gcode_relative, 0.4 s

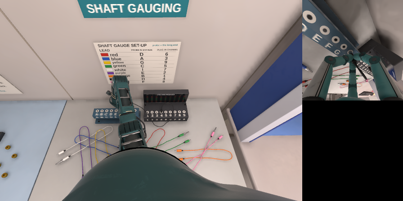R 571 33 984, 8 -33 -94, 18 -92 34, 5, tips 0 -8 150, 10 6 151, -12 7 151. Base. Camera 97 -14 1728, 55 -11 -83, -20 -98 0

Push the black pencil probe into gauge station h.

G91 G1 X-0.1 Y-0.1 Z8.0 A0.0 B0.0 C0.0 S29.5
